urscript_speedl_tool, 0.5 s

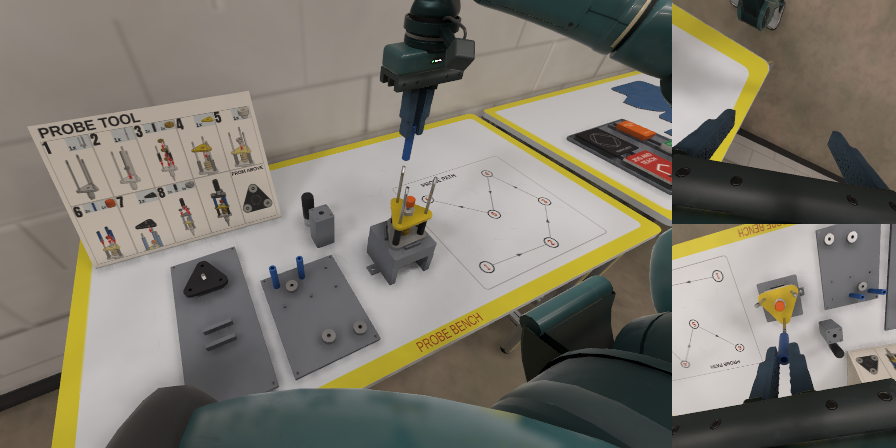R 122 249 460, 0 100 0, -91 0 -42, 12. L -433 391 -14, 0 100 0, -74 1 -68, 110. Base. Head -26 46. Camera 1358, 0 72 70, 100 0 0

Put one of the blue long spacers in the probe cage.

speedl(in_tool([0.002, -0.001, 0.014, 0.00, 0.00, 0.00]), a=5) # right
rq_move(255) # right
speedl(in_tool([0.000, 0.000, 0.000, 0.00, 0.00, 0.00]), a=5) # left
rq_move(0) # left
set_base([0.000, 0.000, 0.000])
set_head([0.00, 0.00])
